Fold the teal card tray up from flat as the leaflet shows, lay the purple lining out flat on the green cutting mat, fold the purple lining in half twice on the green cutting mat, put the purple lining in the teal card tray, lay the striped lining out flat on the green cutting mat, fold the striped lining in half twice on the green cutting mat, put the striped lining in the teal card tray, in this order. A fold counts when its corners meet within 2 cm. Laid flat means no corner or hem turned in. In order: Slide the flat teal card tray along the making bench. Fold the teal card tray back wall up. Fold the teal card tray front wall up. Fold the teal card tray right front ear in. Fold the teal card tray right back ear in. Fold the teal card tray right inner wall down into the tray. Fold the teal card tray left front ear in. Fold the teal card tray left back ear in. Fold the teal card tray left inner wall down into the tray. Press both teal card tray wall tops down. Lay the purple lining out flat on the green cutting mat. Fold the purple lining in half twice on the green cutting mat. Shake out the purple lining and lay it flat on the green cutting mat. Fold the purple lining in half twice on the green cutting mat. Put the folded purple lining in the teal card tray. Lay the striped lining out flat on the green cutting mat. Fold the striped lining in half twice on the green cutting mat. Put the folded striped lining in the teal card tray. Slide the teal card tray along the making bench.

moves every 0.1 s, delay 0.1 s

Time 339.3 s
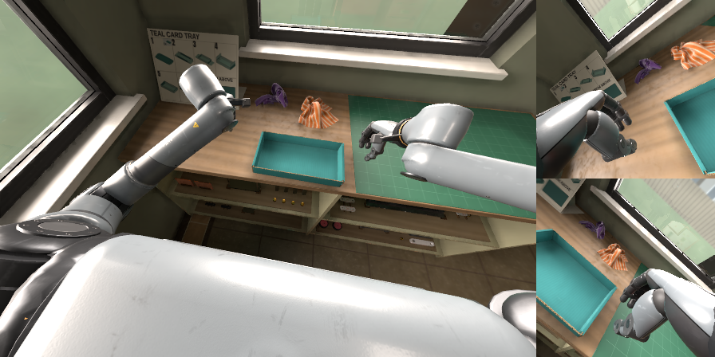C560 R576610335500600500509500600031t517523624i526571624m506570625r485571621e629541240 L469608364499600501504501400025t516474624i525432625m506433624r486432621e407598286 E510560

B500500499
B501500494
B501500487
B502500478
L501500500 B503500471
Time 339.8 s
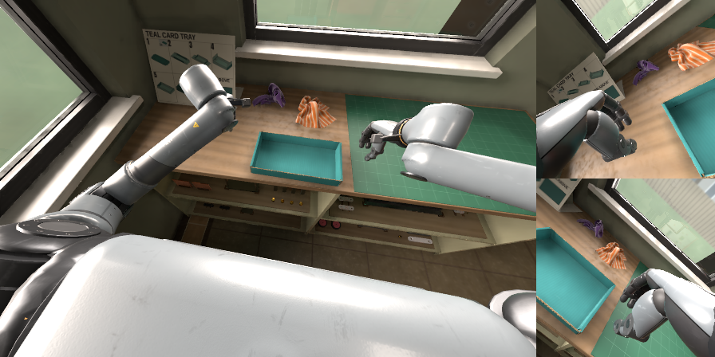C560 R576610335500600500509500600031t517523624i526571624m506570625r485571621e629541241 L469609364499600501504501400025t516474624i525432625m506433624r486432621e407598285 E510560

R501500499 B504500465
B504500459
L501500500 B505500452
R501500499 B506500446
B506500441
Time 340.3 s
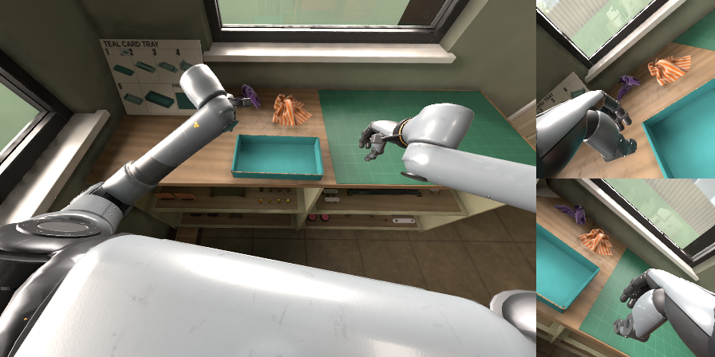C560 R577609334500600500509500600031t517523624i526571624m506570625r485571621e628540242 L469609364499600501504501400025t516474624i525432625m506433624r486432621e406598284 E510560

B507500436
B507500432
B508499428
L501500500 B508499424
B508499420
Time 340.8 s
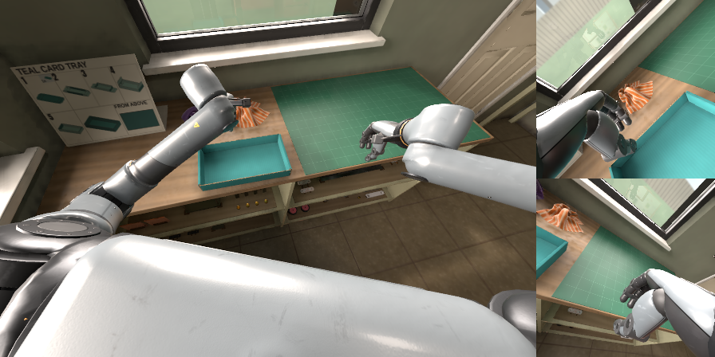C560 R577610334500600500509500600031t517523624i526571624m506570625r485571621e628540243 L469609364499600501504501400025t516474624i525432625m506433624r486432621e406598283 E510560

B508499418
B509499416
B509499415
B509499415
B509499415
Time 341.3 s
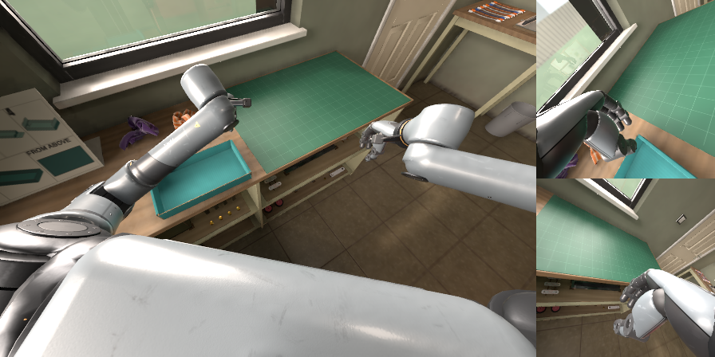C560 R577610334500600500509500600031t517523624i526571624m506570625r485571621e629540240 L469609364498600501504501400025t516474624i525432625m506433624r486432621e408598286 E510560

B509499416
B509499417
B508499420
B508499422
B508499426
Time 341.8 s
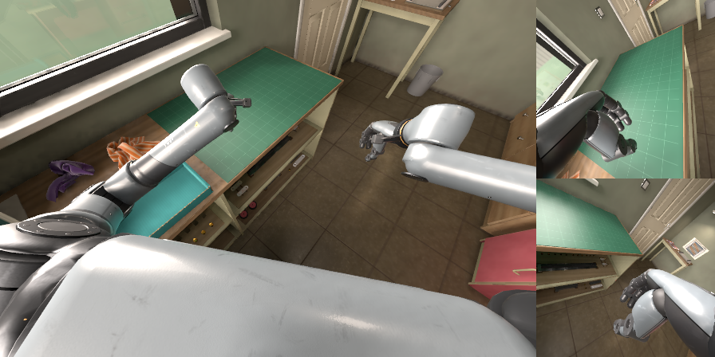C560 R577610334500600500509500600031t517523624i526571624m506570625r485571621e628540243 L469609364498600501504501400025t516474624i525432625m506433624r486432621e405598283 E510560

B508499429
B507499434
B506499439
L499499499 B505499445
B505499449
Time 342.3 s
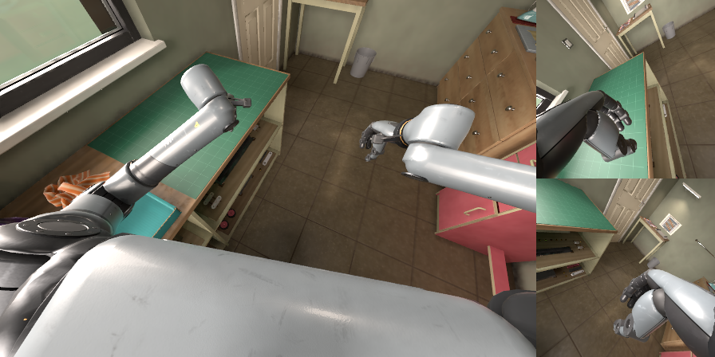C560 R577610334500600500509500600031t517523624i526571624m506570625r485571621e629540240 L469609364498600501504501400025t516474624i525432625m506433624r486432621e407598286 E510560

B505499455
B504499462
R499500501 B503499469
L499500500 B502499476
L498500499 B502499483
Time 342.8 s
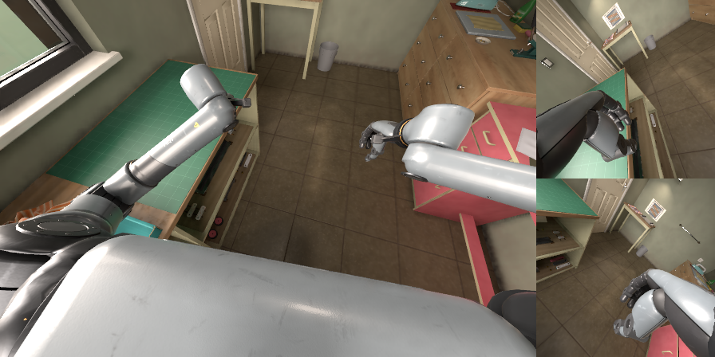C560 R576610334500600500509500600031t517523624i526571624m506570625r485571621e628540241 L469609364498600501504501400025t516474624i525432625m506433624r486432621e407598285 E510560

R499499500 L498500499 B501500490
B502499496
B512499499
B527500501
L501502504499500500500 B541500504
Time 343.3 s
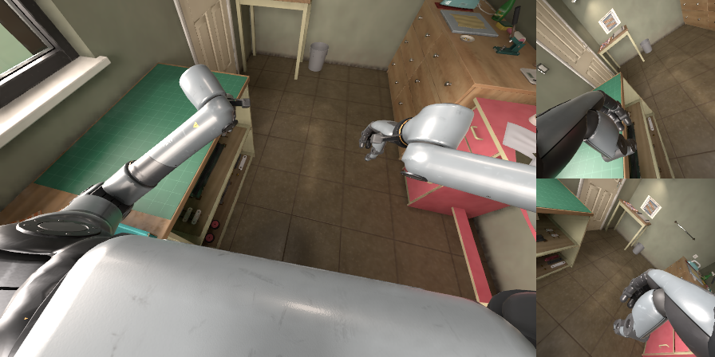C560 R577609335501600501509499600031t517523624i526571624m506570625r485571621e629541242 L469608365499600502504502400025t516474624i525432625m506433624r486432621e408599288 E510560

B549500506
R500503505 B550500504
B544500505
B532500504
B515500504
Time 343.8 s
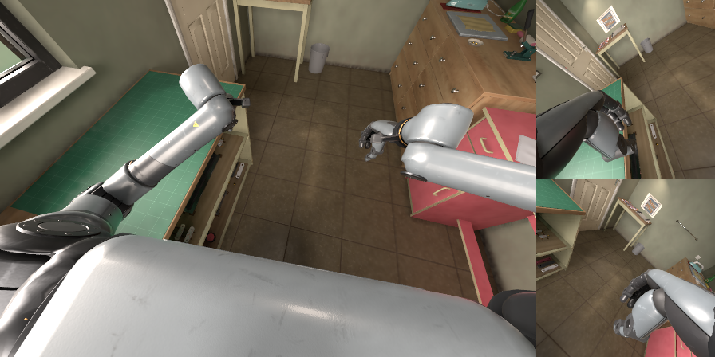C560 R576610334500600500509500600031t517523624i526571624m506570625r485571621e628540239 L469609363498600500504500400025t516474624i525432625m506433624r486432621e407598284 E510560

B504500506
B501500510
B503500517
B504501527
L499502503 B506501536
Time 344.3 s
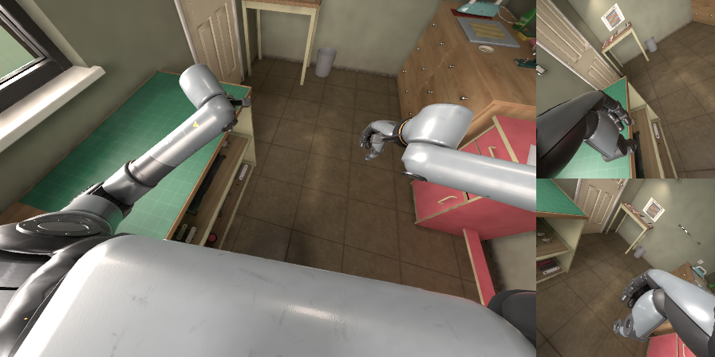C560 R576609335500600500509500600031t517523624i526571624m506570625r485571621e628541241 L469608364498600501504501400025t516474624i525432625m506433624r486432621e407598286 E510560

R498500501 B507501544
B508501551
R498499500 B509501559
B511501565
B512501570
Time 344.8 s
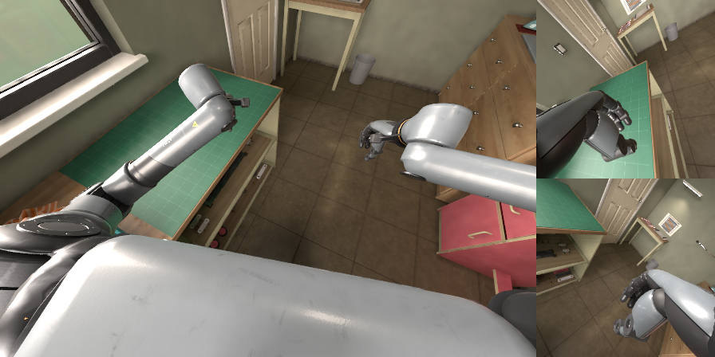C560 R576609335500600500509500600031t517523624i526571624m506570625r485571621e629541241 L469608364499600501504501400025t516474624i525432625m506433624r486432621e407598286 E510560

L499501501 B512501575
B513501579
R499499499501499499500 B513501581
B514502583
R500500500500500500500 B514502585
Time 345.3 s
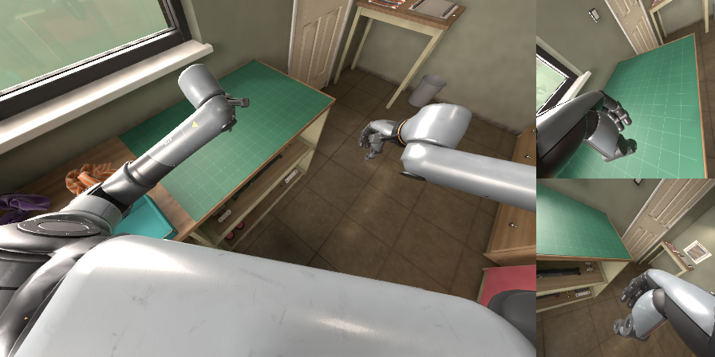C560 R576610335501600501508499600031t517523624i526571624m506570625r485571621e629541236 L468609364499600501504501400025t516474624i525432625m506433624r486432621e409598288 E510560

L499500500 B514502584
B513502581
B513502580
B513502577
B512501572
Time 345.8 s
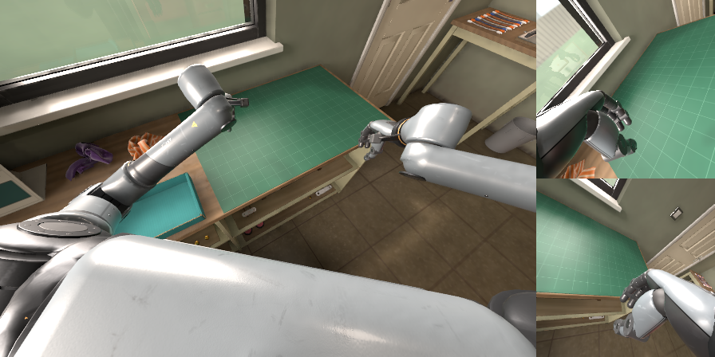C560 R576610335501600501508499600031t517523624i526571624m506570625r485571621e629541236 L468609364499600501504501400025t516474624i525432625m506433624r486432621e409598287 E510560

L501500500 B511501567
R500500499 B510501562
B509501557
B508501550
R501500499 B507501542
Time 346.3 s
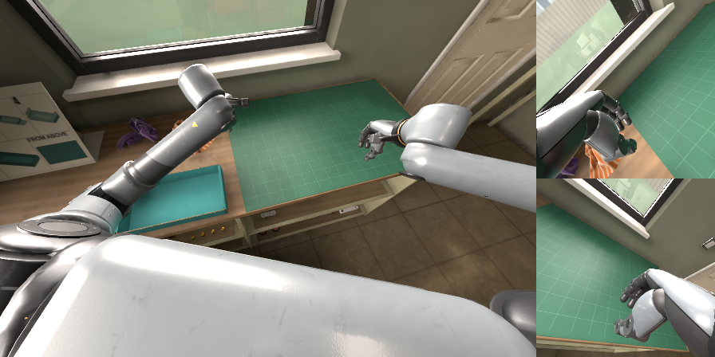C560 R576610335501600500508499600031t517523624i526571624m506570625r485571621e629541238 L468609364499600501504501400025t516474624i525432625m506433624r486432621e408598287 E510560

L501500500 B506501534
B504501526
R501499499 B503501518
L501499499 B502501510
R501499499 L502499499
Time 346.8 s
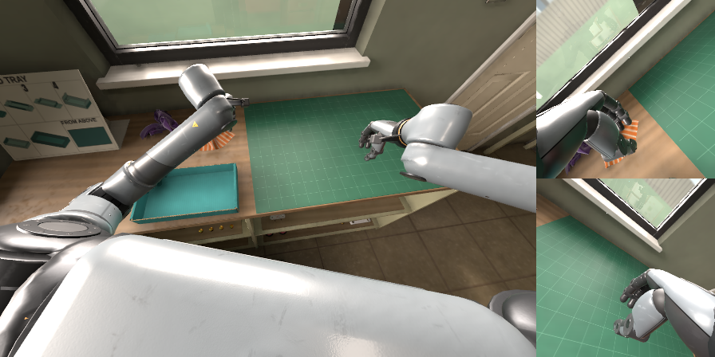C560 R576609335501600501508499600031t517523624i526571624m506570625r485571621e629541240 L469609364499600501504501400025t516474624i525432625m506433624r486432621e407598286 E510560

R501500499
hold
hold
hold
hold
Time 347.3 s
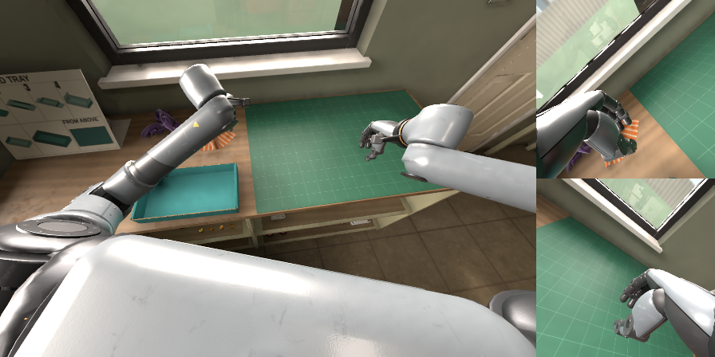C560 R576609335501600501508499600031t517523624i526571624m506570625r485571621e629541240 L469609364499600501504501400025t516474624i525432625m506433624r486432621e407598286 E510560

L491500500t500506500i500495500m500494500r499494500 B500500500
L481501500500499500500t500511500i501489500m500489500r499490500
L474501500r499490500
L470501501500498500500
L466502501500498500500
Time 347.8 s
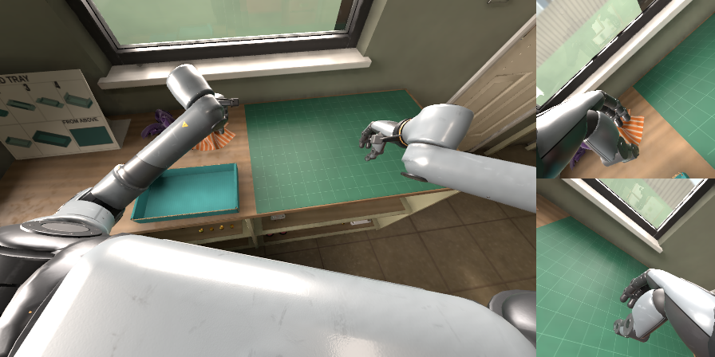C560 R576609335501600501508499600031t517523624i526571624m506570625r485571621e629541240 L459609364499600500506501400045t516484624i526422625m506422624r485422621e402598280 E510560

L464502501500498500500
L461502500500497500500
L459502500500497500500
L458502500500497500500
L458502501
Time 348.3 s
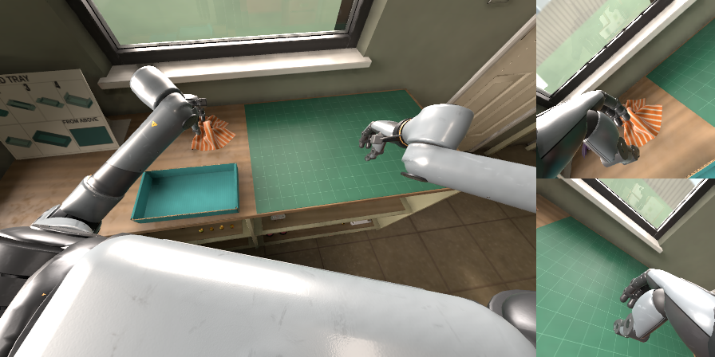C560 R576609335501600501508499600031t517523624i526571624m506570625r485571621e629541240 L437610364499600500511500401046t516484624i526421625m506422624r485421621e395596269 E510560

L458502502500498500500
L458503502500497500500
L459505502500497501500e491494486
L459506503500497501500
L460507505500498500500
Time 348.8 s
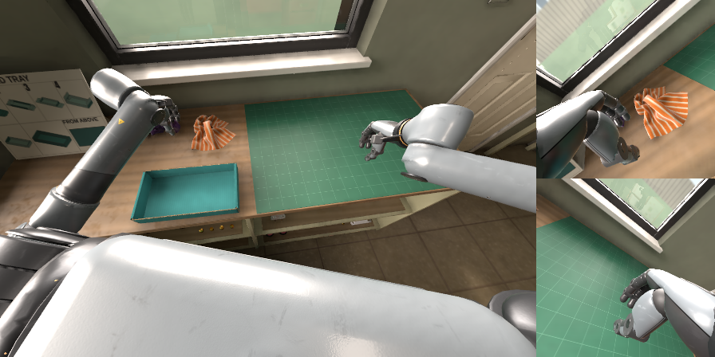C560 R576609335501600501508499600031t517523624i526571624m506570625r485571621e629540240 L417612365499600500515500401046t516484624i526421625m506422624r485421621e390594262 E510560

L460509506499498500500
L460510506499497500500
L461510506499497500500
L461512506499498500500
L461511507499498500500
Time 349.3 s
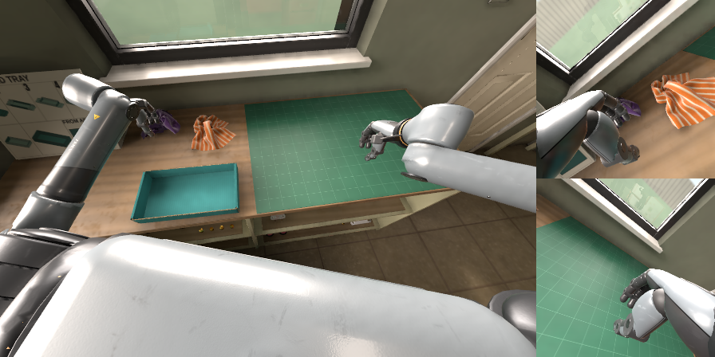C560 R576609335501600501508499600031t517523624i526571624m506570625r485571621e629540240 L393618369500600498519498402046t516484624i526421625m506422624r485421621e388592259 E510560

L463511507499498500500
L465510506499498500500
L468509505499498500500
L471508505499498501500
L475507504
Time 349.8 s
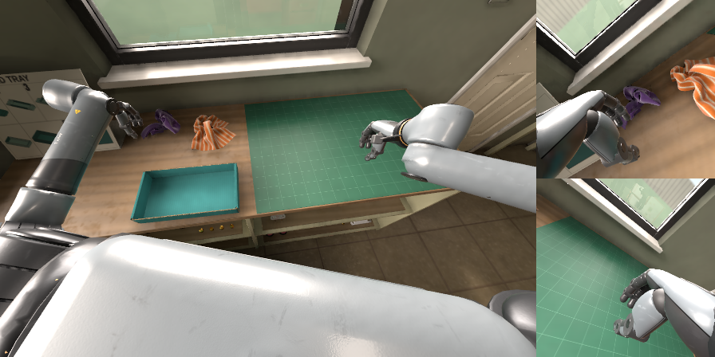C560 R576609335501600501508499600031t517523624i526571624m506570625r485571621e629540240 L376623372501600496522496403046t516484624i526421625m506422624r485421621e388590262 E510560

L479506504500499500500
L488503502
L497501501
L500500500
hold
L500500500t500496500i500503500m500502500r500503500
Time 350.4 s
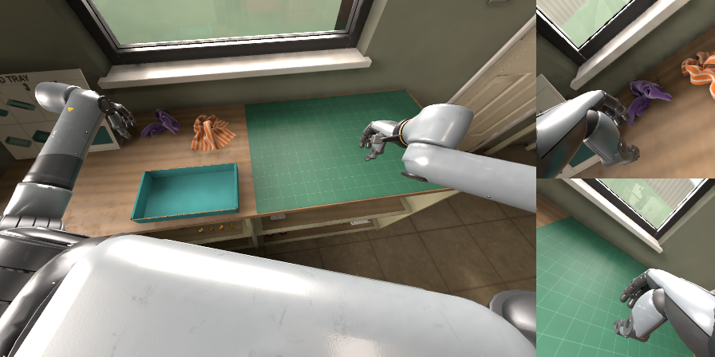C560 R576609335501600501508499600031t517523624i526571624m506570625r485571621e629540240 L369625373500600495523495403046t516484624i526421625m506422624r485421621e387589265 E510560

L498503504t500494500i500505500m500504500r500505500
L495507509501500501500m500504500r500505500
L494509513502501501500t500496500i500505500m500504500r500506500
L493511516502502500500t500497500i500505500m500504500
L491513518502502500500i500502500m500501500
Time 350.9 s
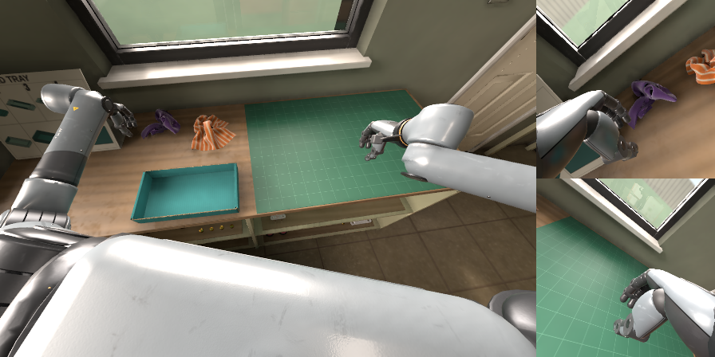C560 R576609335501600501508499600031t517523624i526571624m506570625r485571621e629541240 L367628378500600497522497403035t516478624i526427625m506427624r485428621e389589268 E510560

L490515520503501501500t501490498i500505499m500502500
L490516521503501501500t500499500i500501500m500500501
L490517521503502501500t501494499i500504500m500502500
L490518520503502501500t500504501i500499501
L491519519503501501500i500499500
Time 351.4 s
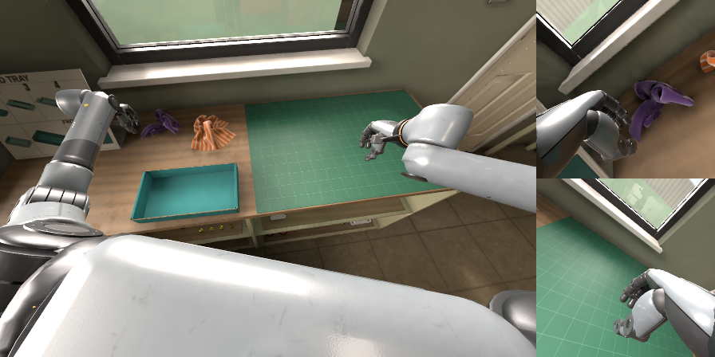C560 R576609335501600501508499600031t517523624i526571624m506570625r485571621e629540240 L361637389499600501519501402026t517473623i525432625m506429625r485430621e393588279 E510560

L493518516
L495517513
L495514510
L497511508
L499507504
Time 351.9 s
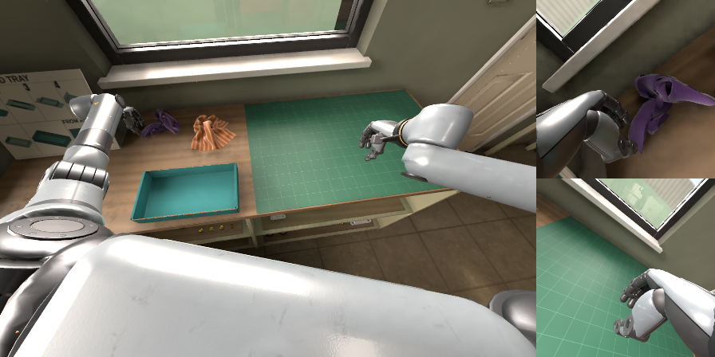C560 R576609335501600501508499600031t517523624i526571624m506570625r485571621e629540240 L358646396499600503518503402030t517476624i526430625m506430624r485430621e401586292 E510560

hold
hold
hold
L500503500
L500509500
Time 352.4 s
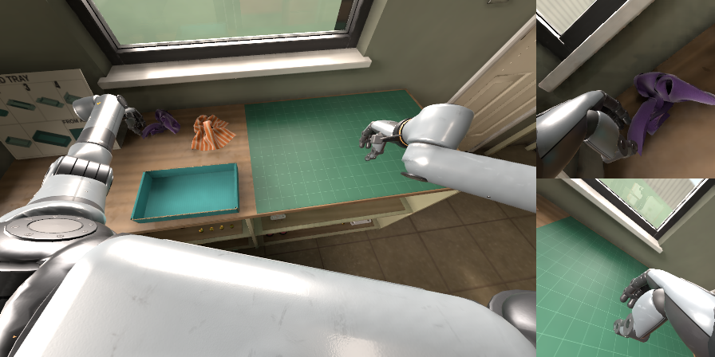C560 R576609335501600501508499600031t517523624i526571624m506570625r485571621e629540240 L358647397498600503519504402030t517476624i526430625m506430624r485430621e403585295 E510560

L500512499
L500512499
L500510500
L500509500
L500508500
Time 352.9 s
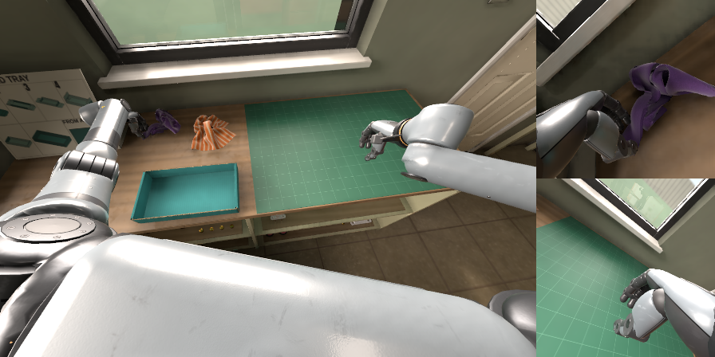C560 R576609335501600501508499600031t517523624i526571624m506570625r485571621e629541240 L358653397498600504519504402030t517476624i526430624m506430624r485430621e406584299 E510560

hold
L499506500
L499505500
hold
hold
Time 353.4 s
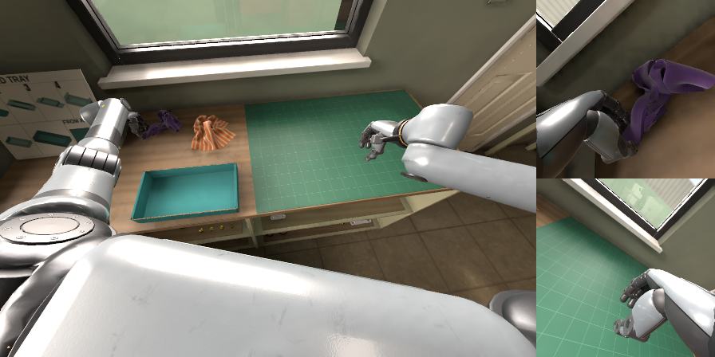C560 R576609335501600501508499600031t517523624i526571624m506570625r485571621e628541240 L357653397498600503519503402030t517477624i526430624m506430624r485430621e406583300 E510560

L500505499
hold
hold
Lt500496500i500503500m500503500r500505500
Lt500495500i500504500m500504500r501506500
Li500504500m500504500r501506500
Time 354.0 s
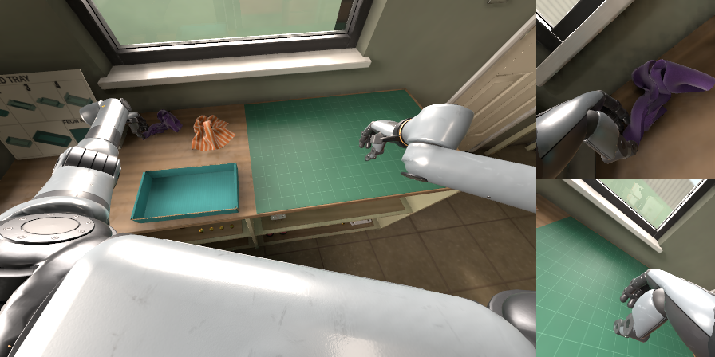C560 R576609335501600501508499600031t517523624i526571624m506570625r485571621e628541240 L357653397498600503519503402028t517476624i525432625m506431624r486432621e406583300 E510560

L499504500t500494500i500504500m500504500r501506500
Li500504500m500504500r501506500
L500504500t500494500i500505500m500504500r501506500
Lt500494499i500505500m500505500r501506499
Lt501493499i500505500m500505500r501506499
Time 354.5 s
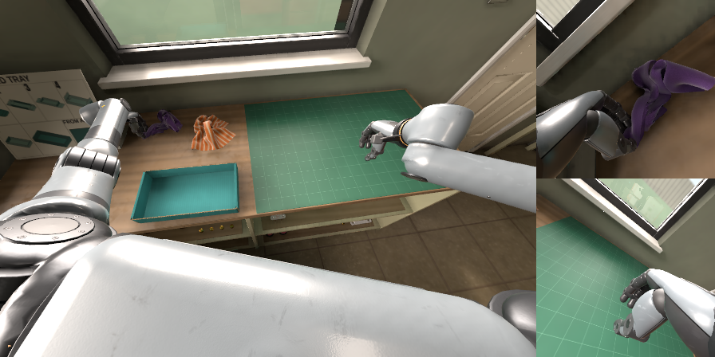C560 R576609335501600501508499600031t517523624i526571624m506570625r485571621e628541240 L357653397498600503519503402018t516472624i525437625m506437624r486441621e406583299 E510560

Lt501494500i500505500m500505500r501506500
Li500505500m500505500
Lt500495500i499506500m500505500r500505500
Lt500493500i499506500m500505500r500505500
Lt500493499i499507499m500506499
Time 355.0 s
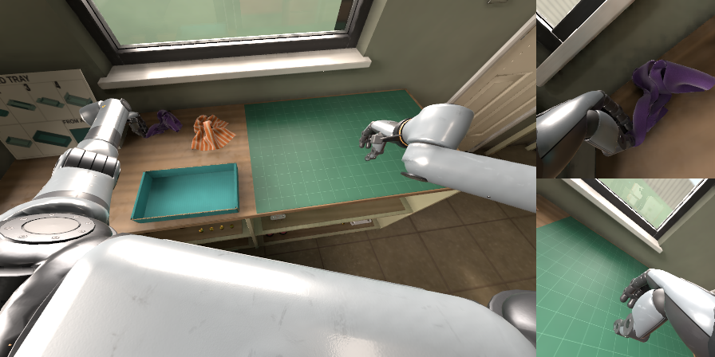C560 R576609335501600501508499600031t517523624i526571624m506570625r485571621e628541240 L358653397498600503519504402006t517466624i524443625m506444625r487449621e406584299 E510560

Lt500492499i499508498m500506499
Lt500496499i500504499m500505500
Lt501495499m500499500
Lt501490497i499506498m500501499
Lt502486496i499509497m500502498
Lt502485496m500503499
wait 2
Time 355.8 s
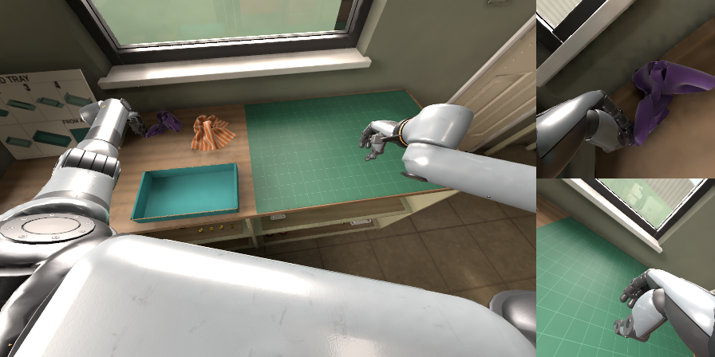C560 R576609335501600501508499600031t517523624i526571624m506570625r485571621e629541240 L358653397498600504519504402000t516462625i524447626m506448625r487452621e406584299 E510560

L500502498t502483494i499511496m500505498
L500500499t503474489i499516493m500508496
L500496500t504472487i499517493m500508496
L500492500
L500489499t505476488
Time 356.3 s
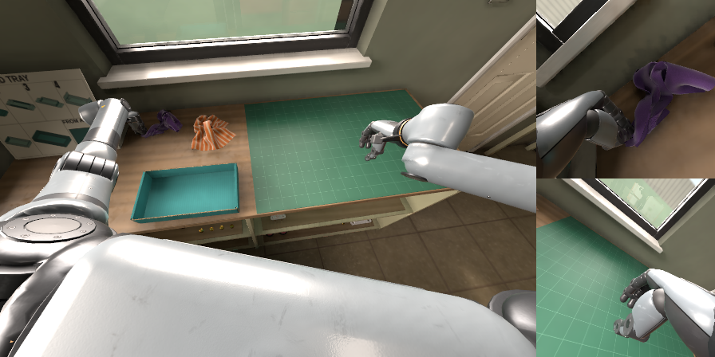C560 R576609335501600501508499600031t517523624i526571624m506570625r485571621e629540240 L358651397499600503519503402000t515454622i524451624m506450624r487452621e405584297 E510560

L500487499t505476488i499516492m500508496
L500488500
L499490500
L499492500
L500493500t503496499i500501499m500501499r500496500
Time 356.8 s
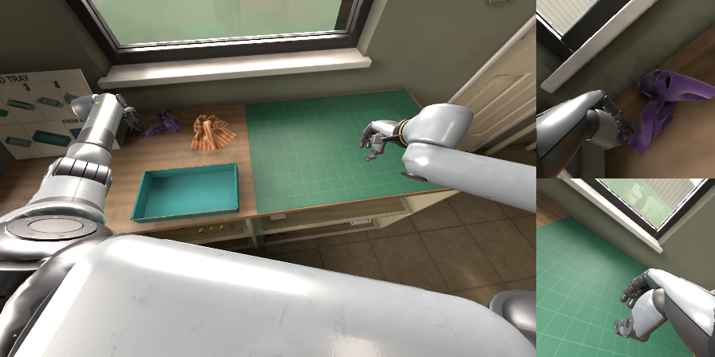C560 R576609335501600501508499600031t517523624i526571624m506570625r485571621e629540240 L358646397498600503519503402000t515454622i524452624m506450624r487452621e402585294 E510560

hold
Lt503494498i500503498
Lt502490496i499507497m500503498
Lt503488495i499508497m500504498
Lt503485494i499510496m500505498
Lt503485494
Lt503487495
Lt503491497i499507497m500503498
Lt502493497i499506497
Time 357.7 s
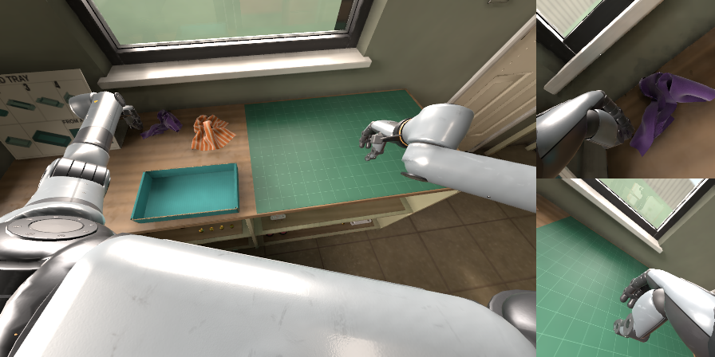C560 R576609335501600501508499600031t517523624i526571624m506570625r485571621e629540240 L358644397498600503519503402000t516454623i524449625m506449624r487448621e401585293 E510560

hold
Lt503489496i499508497m500504498
Lt504482492i499512495m500506497
hold
Lt503489495i499509496m500504498
hold
Lt503488495
Lt504483493i499512495m500506497
Lt504482492
Lt504485493i499511495m500505497
Lt503490496i499508497m500504498
hold
Lt503487495i499510496m500505498
Lt503489495i499509496
Lt503490496m500504498
Lt503492497i499507497
Lt503488495i499509496
Lm500504498
hold
Lt503487495m500505498
Li499510496
Lt503488495i499509496
Lt503492497i499507497m500504498
Lt503493497i499506497m500503498
Lt503492497i499507497
Lt503489496i499509497m500504498
Lt503485493i499511495m500505497
Lt503488495i499510496m500505498
Lt503491496i499508497m500504498
